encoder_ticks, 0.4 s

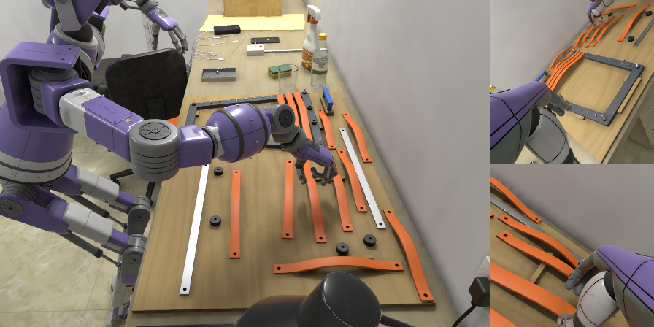R joints 111 50 -87 81 56 -57 50, 666 -292 840, 0 0 -100, 99 -16 0, 34, tips 15 22 124, 24 71 125, 6 72 125, -10 40 66. L joints 100 125 -62 135 122 -54 -28, 304 356 986, 0 0 -100, -82 57 0, 96, tips 15 12 123, 21 -106 124, 4 -106 125, -13 -107 122. Torso joints 348. Base. Camera 390 -1019 1479, 10 79 -61, 99 -15 -3
3309,2616,1063,2965,2689,1402,2614,34,15,22,124,24,71,125,6,72,125,-10,40,66,3181,3475,1343,3582,3438,1438,1727,96,15,12,123,21,-106,124,4,-106,125,-13,-107,122,348,0,0,2048

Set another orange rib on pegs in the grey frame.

3301,2616,1068,2966,2680,1404,2618,34,15,23,124,24,71,125,6,71,125,-10,39,65,3181,3475,1344,3581,3439,1437,1727,96,15,12,123,21,-106,124,4,-106,125,-13,-107,122,347,0,0,2048
